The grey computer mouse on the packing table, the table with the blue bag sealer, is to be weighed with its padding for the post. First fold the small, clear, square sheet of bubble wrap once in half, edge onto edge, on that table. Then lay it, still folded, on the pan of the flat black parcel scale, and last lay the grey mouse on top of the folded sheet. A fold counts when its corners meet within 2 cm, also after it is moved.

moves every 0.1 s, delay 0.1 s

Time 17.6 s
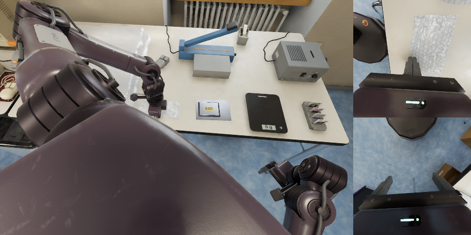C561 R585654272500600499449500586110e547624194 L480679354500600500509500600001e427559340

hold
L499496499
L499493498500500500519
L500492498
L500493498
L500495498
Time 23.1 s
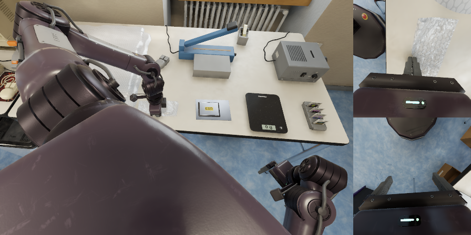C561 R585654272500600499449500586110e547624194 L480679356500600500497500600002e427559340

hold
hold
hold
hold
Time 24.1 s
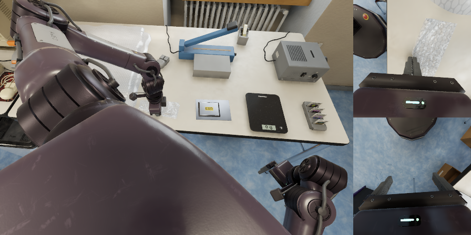C561 R585654271500600499449501586110e547624193 L480674356500600500497500600002e426555339

L500452505
L502449507
L506451508
L520462508501501500500
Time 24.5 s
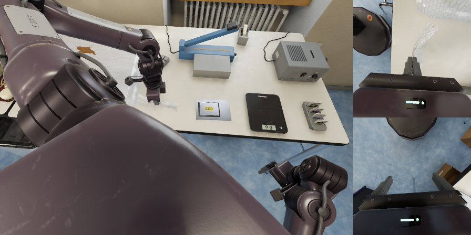C561 R585654272500600499449500586110e547624193 L481652360500600500497500600002e423543337

L535474509502501500500
L546486508503501500500
L549495507503501500500
L545499505503501500500e534539515
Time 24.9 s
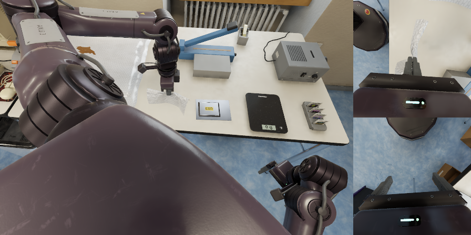C561 R585654272500600499449501586110e547624193 L499645364501600503499497600002e431559342

L539498504503501500500e535518515
L539497505504501500500e536504516
L543497505504501500500e541501516
L549497507504502500500e547499515
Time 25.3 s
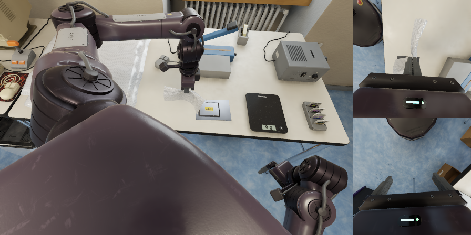C561 R585654271500600499449501586110e547624193 L518644367500600508500492600002e447564349

L552497507504502499500e550497512
L552497507504501499500e550493509
L550497506504501500500e551490505
L550496506504501500500e551491501
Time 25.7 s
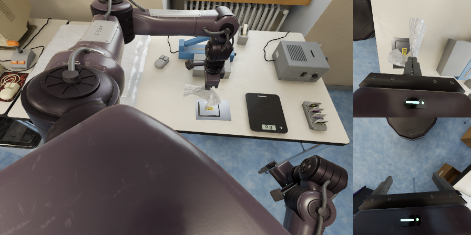C561 R585654271500600499449501586110e547624193 L540644371500599513503487599002e469561354

L550497506504501499500e550495497
L550497507504502499500e551501492
L551496507503502499500e553502487
L550497505503501500500e554499482
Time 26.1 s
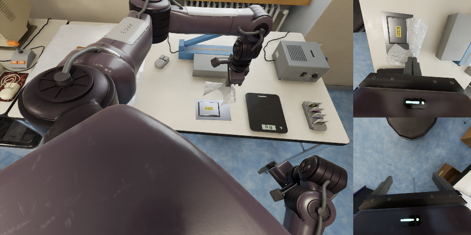C561 R585654271500600499449501586110e547624193 L563643375501598518505482598002e492560351

L550498505504501500500e556498476
L549498506505501499500
L543500505506501499500
L538501504507501499500
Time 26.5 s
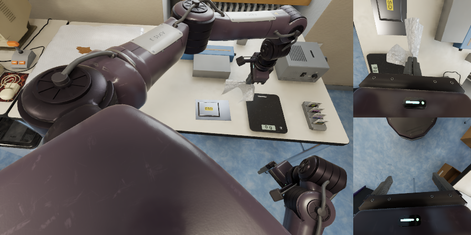C561 R584654271500600499449501586110e546624193 L584643378501597524506475597002e515559339

L530501503507501499500
L518501502506501499500
L511500501504500499500
L515495503504501497500e519505472
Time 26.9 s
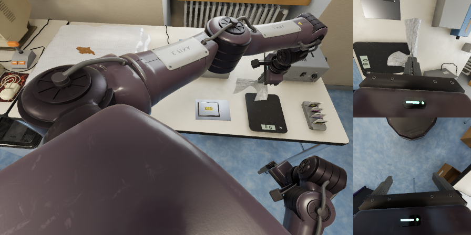C561 R584654271500600500449500586110e546624193 L594643380502595532507468594002e526560329

L513496502504501497500e513504480
L501506498502500501500e507504488
L501506497502500502500e502504496
L503503498503499501500e499505501
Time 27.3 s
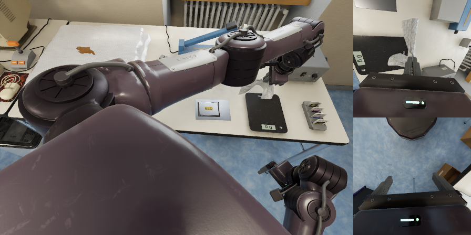C561 R584654271500600500449500586110e546624193 L600644381503593536508464593002e532561320

L506499501503500500500e498505502
L508498501503500499500
L508502499503500499500
L511506496504500499500
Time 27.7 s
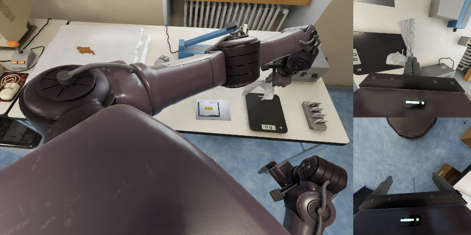C561 R584654271500600500449500586110e546624193 L604645382503592540507460591002e532563319

L514509493505500499500
L515511492506501499500
L509513485504500499500e493529495
L500516471e483538503
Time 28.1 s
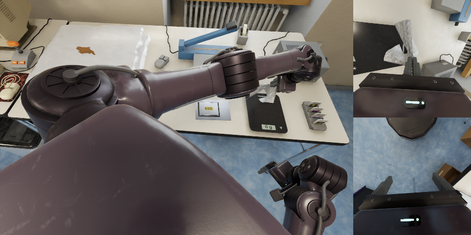C561 R584654272500600500449500586110e546624193 L610651378503589546507454589002e531572317

L495518462e479539504
L493522457501501500500
L495524458
L496525466
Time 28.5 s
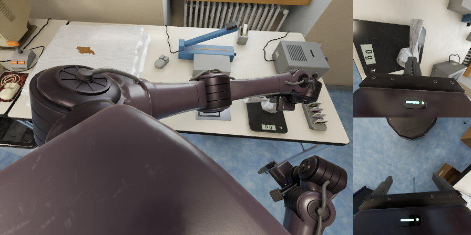C561 R585654271500600500449500586110e547624193 L609661360503588547507453588002e523588316

L498525475
L498521484
L498514490500500500513
hold
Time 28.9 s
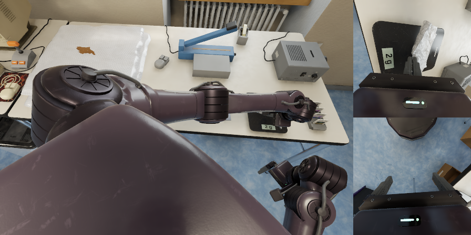C561 R585654272500600500449500586110e546624193 L608671353503588547507453588002e523591312

hold
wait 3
L498499499
L498499499500500500485
hold
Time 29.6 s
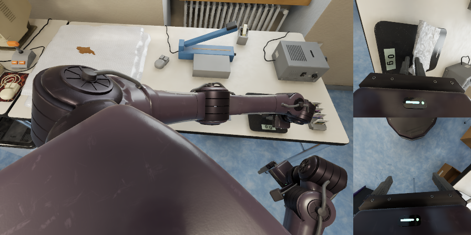C561 R585654272500600500449500586110e546624193 L608671352503588547507453588015e524591312

hold
hold
hold
hold
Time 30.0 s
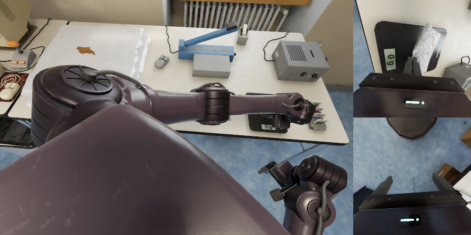C561 R585654272500600500449500586110e546624193 L608671352503588547507453588002e524591312

hold
hold
L497498500
hold
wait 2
